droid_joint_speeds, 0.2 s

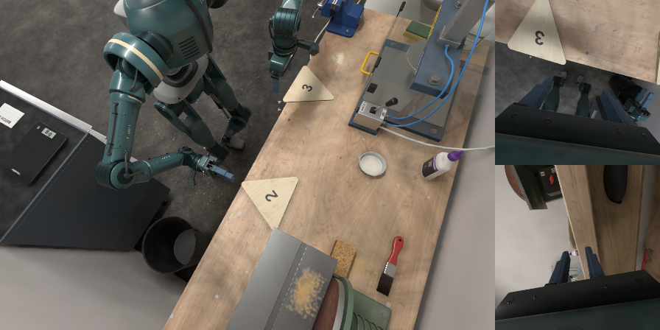R joints 47 69 -121 115 -71 -84 -132, 378 -322 876, 100 1 0, 0 0 -100, 29. L joints 103 19 -90 97 -78 93 -100, 422 21 1079, 0 0 -100, 3 -100 0, 92. Torso joints 429. Camera 633 -510 1752, -24 28 -93, 88 47 -8

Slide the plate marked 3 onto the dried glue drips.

[0.00, 0.00, 0.00, 0.00, 0.00, 0.00, 0.00, 0.73, -0.13, 0.30, -0.11, 0.11, -0.16, -0.10, 0.03, 0.36, 0.000]
